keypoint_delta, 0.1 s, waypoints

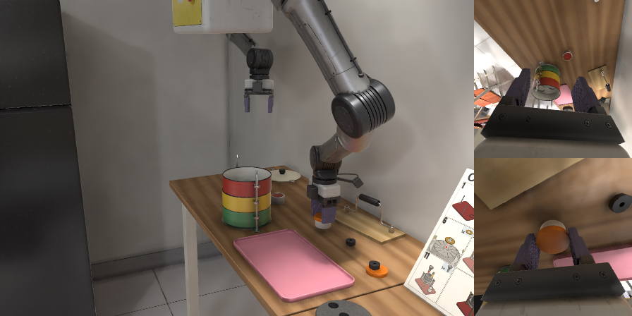R 244 511 1181, 0 100 0, 31 0 -95, 50. L 73 257 1532, -3 99 -13, 98 0 -22, 70. Base. Camera 562, 0 27 96, 100 1 0

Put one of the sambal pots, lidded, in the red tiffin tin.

R499500500505500491499500509 L500500499500500502500500501 B501500500
